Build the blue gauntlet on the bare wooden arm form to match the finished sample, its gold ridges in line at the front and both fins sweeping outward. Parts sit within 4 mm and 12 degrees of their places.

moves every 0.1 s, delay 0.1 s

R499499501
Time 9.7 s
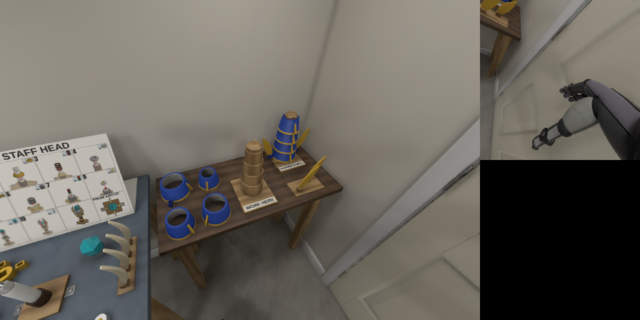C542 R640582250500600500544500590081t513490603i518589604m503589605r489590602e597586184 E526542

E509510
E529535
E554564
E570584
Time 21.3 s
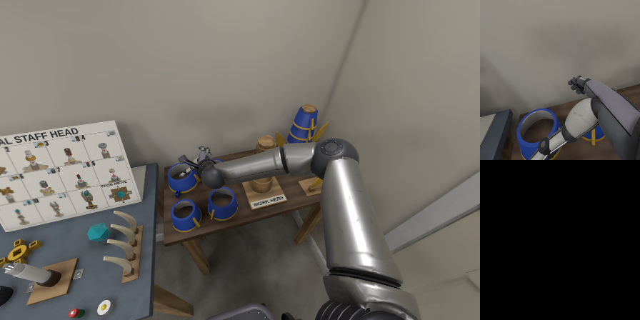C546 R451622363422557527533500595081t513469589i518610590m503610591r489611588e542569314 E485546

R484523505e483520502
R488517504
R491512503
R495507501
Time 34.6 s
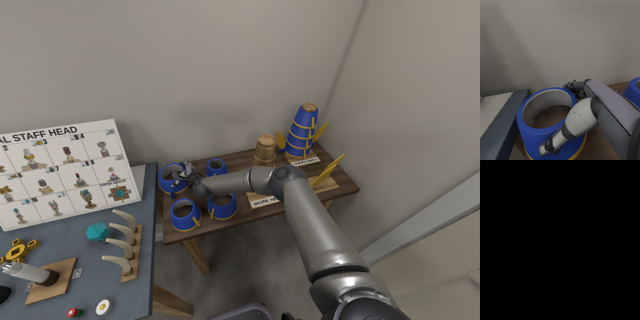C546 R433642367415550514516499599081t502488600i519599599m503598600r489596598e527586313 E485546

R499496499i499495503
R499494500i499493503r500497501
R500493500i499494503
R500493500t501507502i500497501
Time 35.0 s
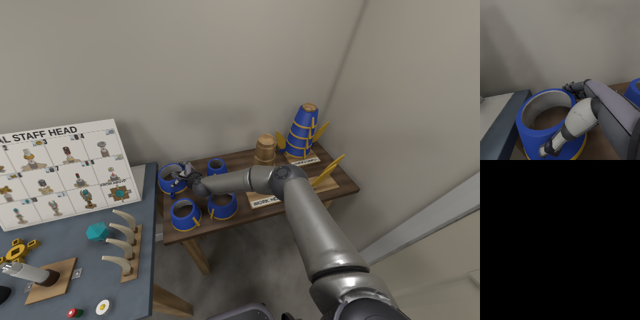C546 R433641367415550514516500599081t501486600i518596601m502595601r489594599e527585313 E485546

R500493499t502509503i500499500
Rm499496501
hold
hold
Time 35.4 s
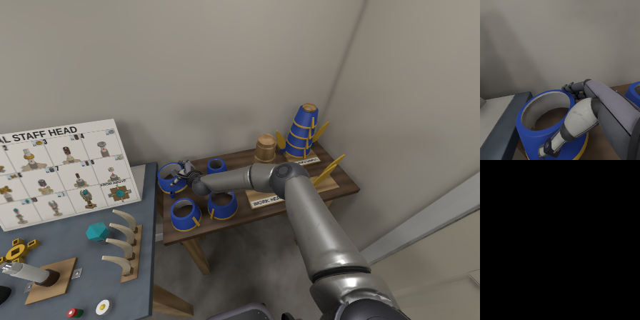C546 R433639367415550514516500599081t502486600i518595601m502595601r489594599e527584314 E485546

hold
hold
R500498499
hold
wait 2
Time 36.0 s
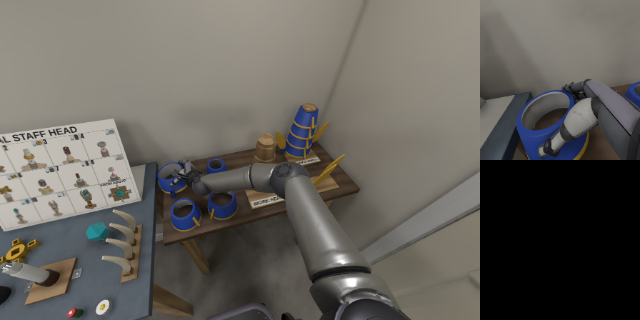C546 R433639367415550514516500599081t502487600i518595602m501595601r489594599e528584314 E485546

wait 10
R500498499500500503500
R500498499500500505500
R500497499501500506500
R500497499501500506500
R500496499501500507500
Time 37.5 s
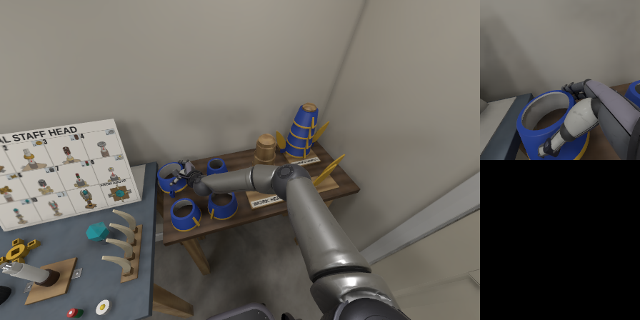C546 R433638367412546514516500599081t502487600i518595602m501595601r489594599e529587313 E485546

R500497499501500507500
hold
Ri500499501
Rm500498500
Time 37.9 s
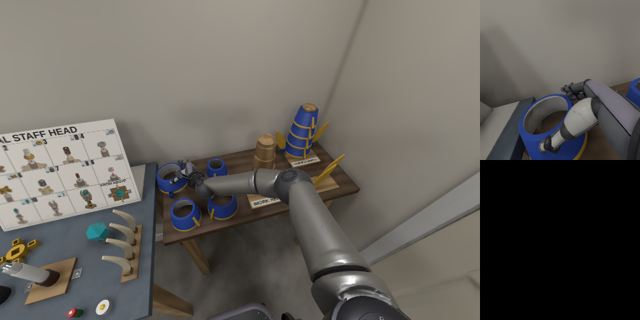C546 R433637367409539514516500599081t503494602i518593603m501592602r489593599e531590313 E485546

Rt499500500
Rt498500499m500497501
R500499499t498502499m499496501
R503495499500500499500t498504499m499495501
R507489498500499497500t498505500m499495501
R512482497500498495500t498506500m500495501
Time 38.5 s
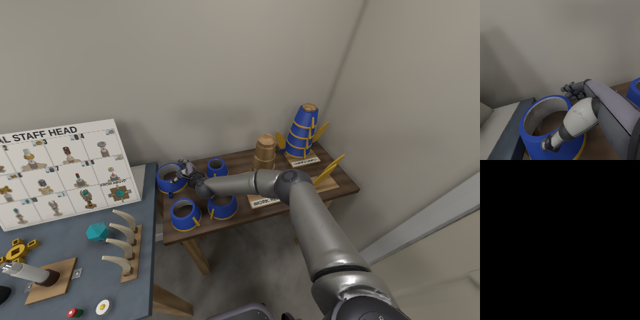C546 R433637367409540514515500599081t500495601i518593603m500589603r489593599e532588313 E485546

R516478495499497493500t498505500m500496501
R517474493499495491500e519463503
R517472492499493489500
R516472492499492488500
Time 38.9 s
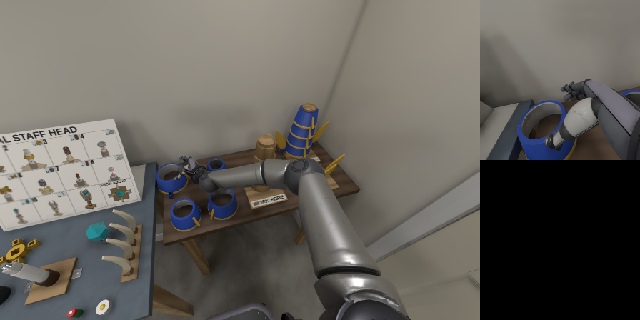C546 R439630366413548510511500599075t498501601i518593603m501584604r489593599e538576315 E485546

R514474492500492487500
R512479492500493489500
R509483491500494490500
R506487492499495493500
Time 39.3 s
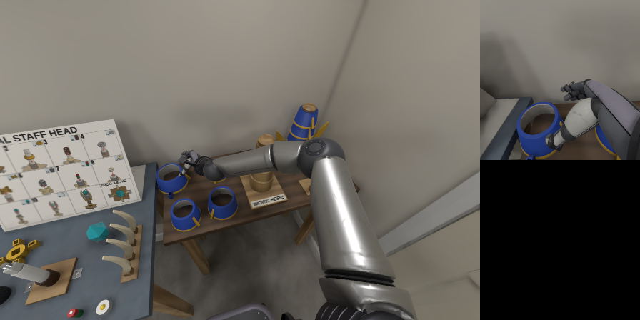C546 R444622363419559502502499600074t498501601i518593603m501584604r489593599e540561313 E485546

R504490494499496494500
R502494496
hold
hold
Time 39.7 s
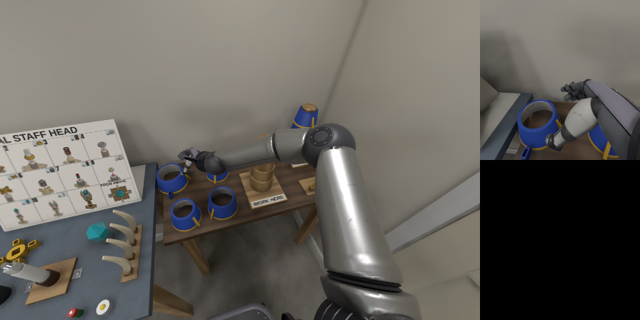C546 R446619361423564498498500600074t498501601i518593603m501584604r489593599e539555312 E485546

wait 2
Rt501499500r500498500
Rt505495502i501498501m501502500r500481502
Rt510491502i501497501m502504501r501455491
Rt513491502i502497501m504505501r503445466
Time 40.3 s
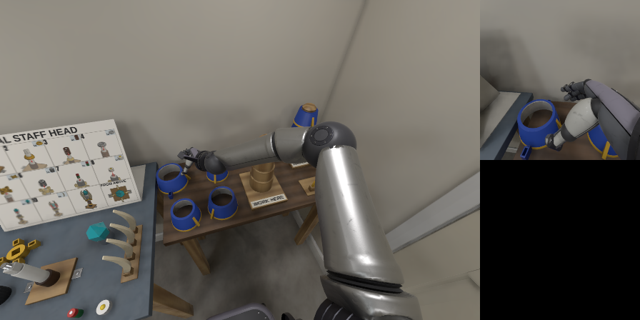C546 R446619361423564498498500600078t501498602i519592603m501585604r489582600e539555312 E485546

Rt510493501i501498501m504504501r503460459
Rr502484469
hold
Rr500499494
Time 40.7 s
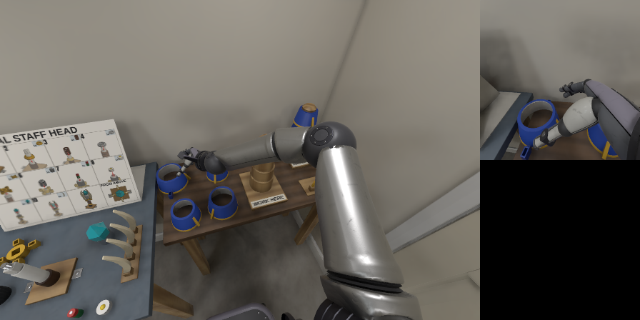C546 R446619361423564498498500600081t512490603i520590604m505590605r492533561e539555312 E485546

Rr500500496
R498499498501499500500
R494497496503495499500
R488495491506490499500
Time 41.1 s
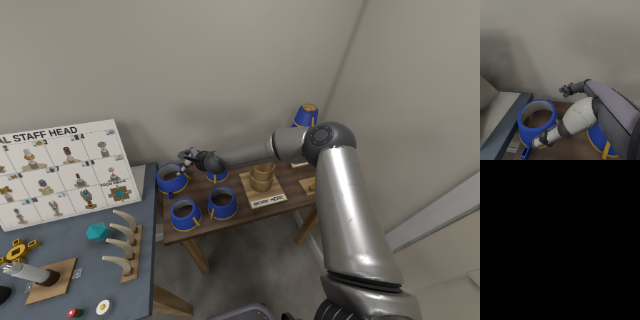C546 R445619361423564498497500600081t513490603i520589604m505590605r492533556e539555312 E485546

R482493486510484498500
R477493480513478497500
R475493476517473495500e493504501
R474495470520469493500
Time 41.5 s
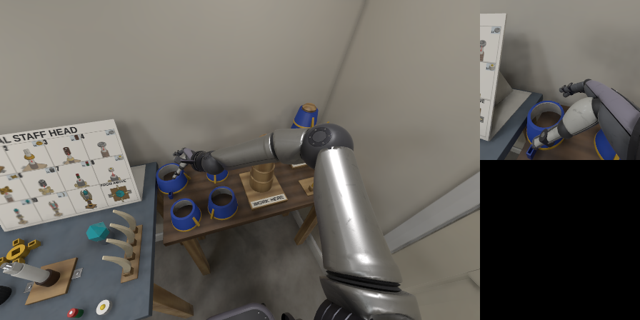C546 R439617356427567491477488597081t513490603i520589604m505590605r492533556e537557312 E485546

R475498467523465491500
R478502465525463488500
R483507466527462486500
R488512469529463484500e490506501
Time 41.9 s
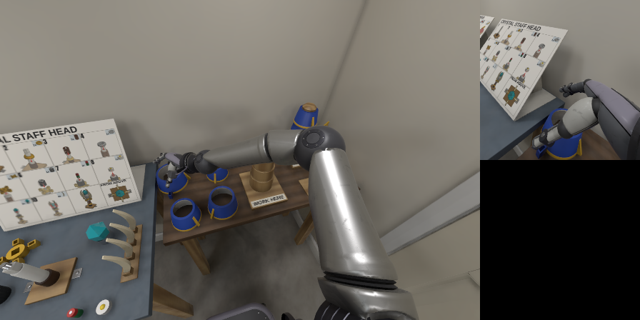C546 R431617344441579483438469572081t513490603i520589604m505590605r492533556e534558313 E485546

R493515475530464482500
R498517482531467481500e491508502
R503518491531470480500e492509502
R505518498530474481500e493510501
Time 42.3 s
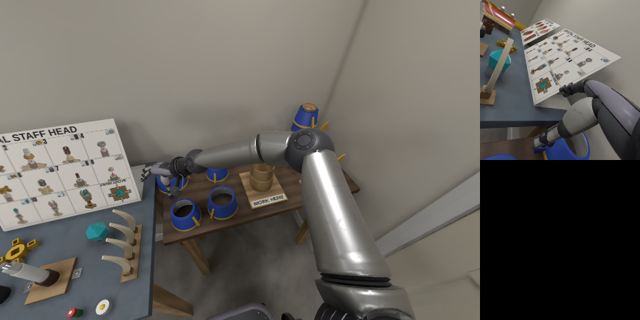C546 R430623337466594495409468527081t513490603i520589604m505590605r492533556e531561313 E485546

R507516505529478481500e492507500
R507512509527482483500e493506500
R507508512523486485500e494504500
R505505512519489488500e495504500
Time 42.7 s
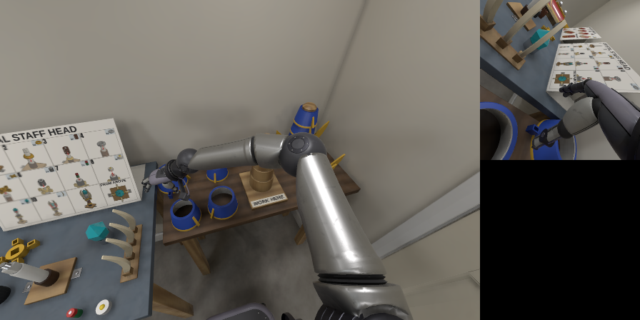C546 R433628339486597521401487493081t513490603i520589604m505590605r492533556e528563313 E485546

R504503510515493491500e496503500
R502502506510496494500
R501500503505498497500
hold
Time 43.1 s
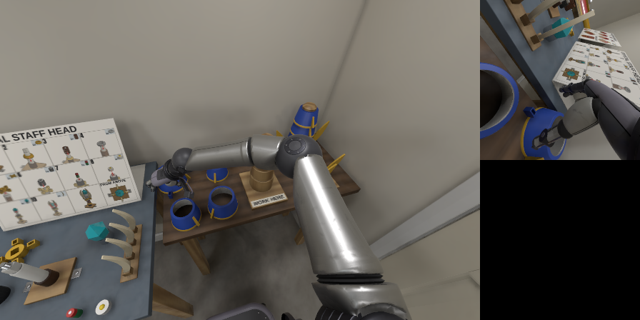C546 R435629343493593536401499484081t513490603i520589604m505590605r492533556e527563313 E485546

R500499500
hold
hold
hold
R498503499t500505501i500498501m500497500
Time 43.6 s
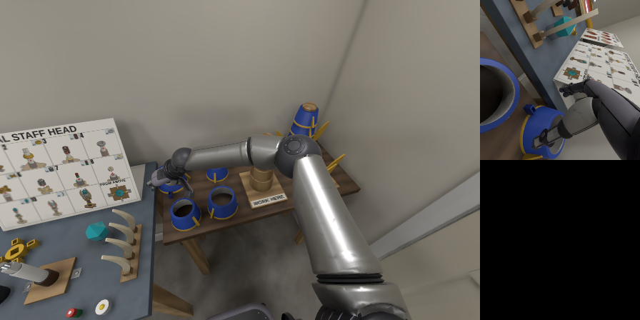C546 R435629344493593537401500483081t513490603i520589604m505590605r492533556e527564313 E485546

R497507500t500515501i500489501m500489500
R495512501t500516501i500488501m500488500
R494515502500499500500t500513500i500488500m500488500
R493519502t500512500i500490500m500488500
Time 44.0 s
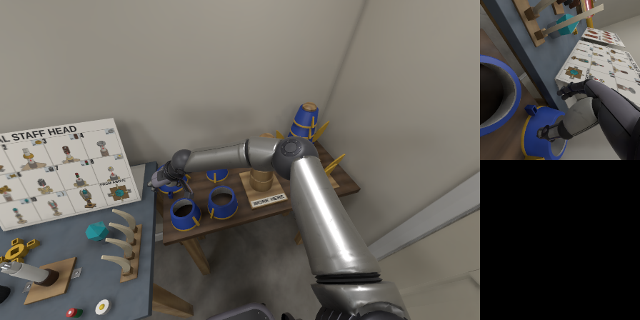C546 R433633344493593537401500483059t513505605i520577605m505578605r492533556e525566313 E485546

R493521503t500507500i500489500m500488500
R493523504501499500500i500497500m500495500
R494523504t501514498i500496499m500497499r500501499
R495523505t500502500i500497500m500497500
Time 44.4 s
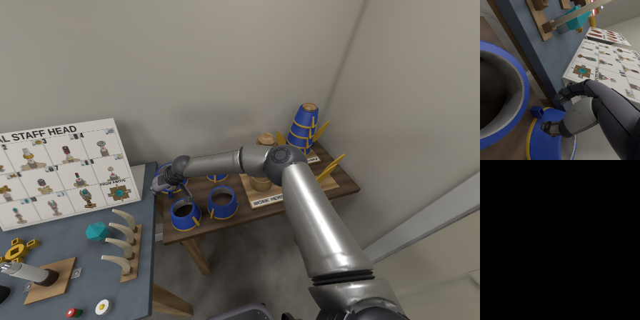C546 R431641346493593537402500482042t513514604i520569605m505568605r492534556e522572313 E485546

R496522505t500509499i500493500m500493499r500500499
R497519505t502522494i499485498m500485497r500500498
R498516505t500502500i500498500m500499500r500499500
R498512503t499491501m500503501r500500501
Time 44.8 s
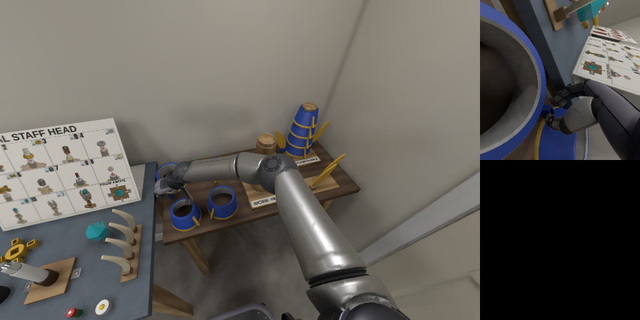C546 R430648348493593537402500482014t514531602i519557604m505557603r492534554e519578313 E485546

R498508502
R499504501
hold
hold
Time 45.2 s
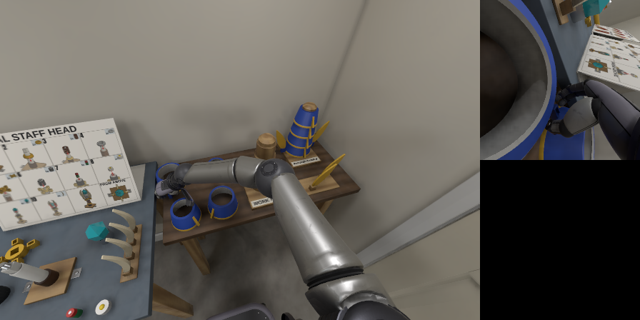C546 R430650349493593537402500482036t512515604i520563605m505564605r492534555e518580312 E485546

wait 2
Rt501504500i500496500m500496500
Rt501505500i500495500m500495500
Ri500495500
Rt500504500i500495500m500495500
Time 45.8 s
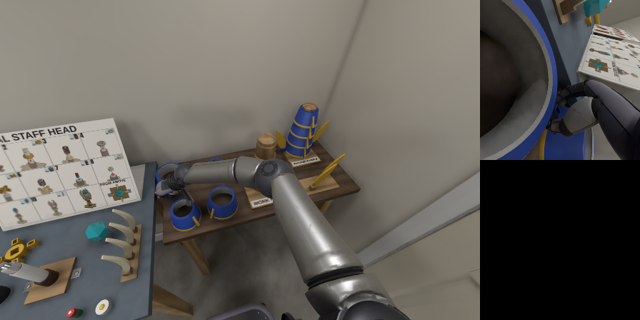C546 R430650349493593537402500482029t513518604i520560605m505560605r492534555e518580312 E485546

Rt500504500i500495500m500495500
Ri500495500
Rt500504500i500495500m500495500
Rt500504500i500495500m500495500
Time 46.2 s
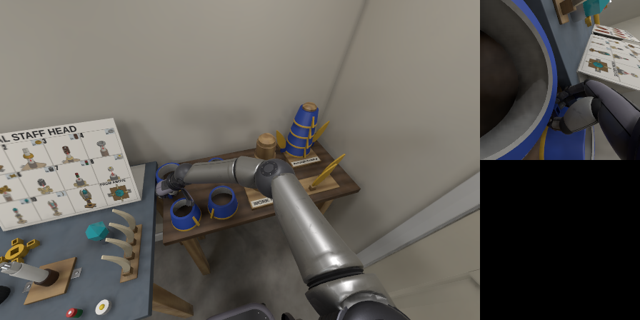C546 R430650349493593537402500482019t513523604i520553605m505554605r492534555e518580312 E485546

Rt500504500i500495500m500495500
Rt500504500i500494500m500495500
Rt500504500i500494500m500495500
Rt500499500i500499500m500495500
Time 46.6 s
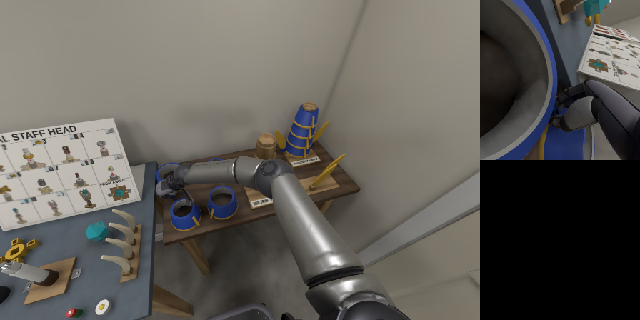C546 R430650349493593537402500482010t513525605i520548606m505549605r492534555e518580312 E485546

Rt500509497i499495498m500497498
Rt503526489i497488494m499490494r500500498
Rt505539478i496481490m499484489
Rt506540476i496479489m498482489r500500497
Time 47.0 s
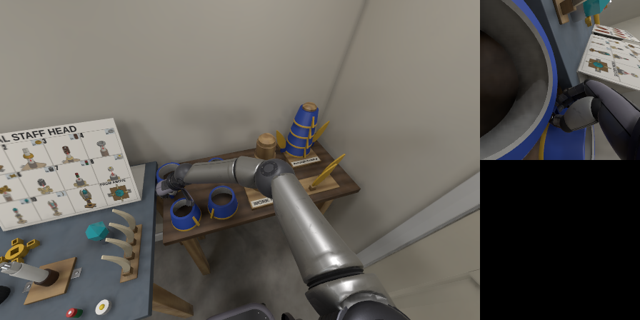C546 R430650349493593537402500482007t513527604i519547605m505547605r492534554e518580312 E485546

Ri496479489m499482489
Rr500500498
Rr500500498
Rr500500498
hold
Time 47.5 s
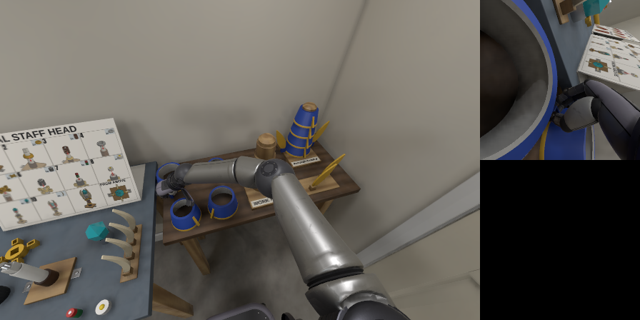C546 R430650349493593537402500482006t513528604i520547605m505547604r492534551e518580312 E485546

Rr500500498
hold
R501499500
R502498500r500501498
R504497500
R506496501
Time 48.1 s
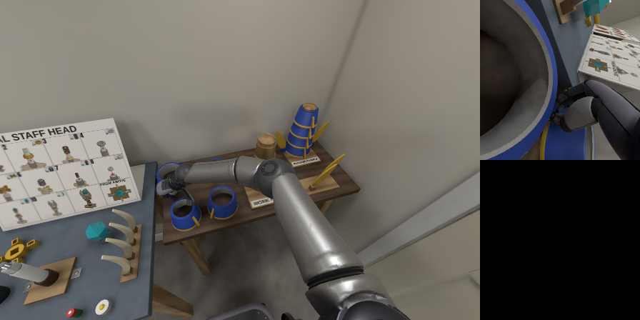C546 R430650349493593537402500482006t513528604i520547605m505547605r492535548e519580313 E485546

R507495501e509501502
R508494502r500501499
R507494501
R507494501
